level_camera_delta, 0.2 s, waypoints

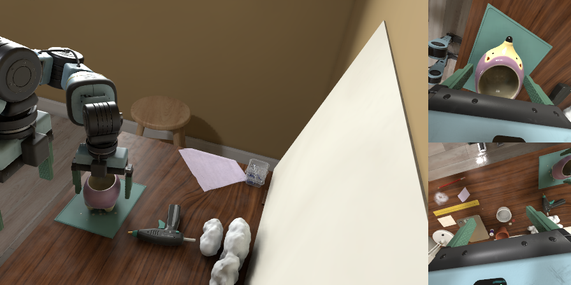R -230 454 477, 0 100 0, 27 0 96, 110. L -183 714 793, 0 100 0, 100 0 -1, 110. Camera 753, 7 56 83, 99 -13 0

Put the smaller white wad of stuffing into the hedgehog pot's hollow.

R500500500 L502461499500500500500
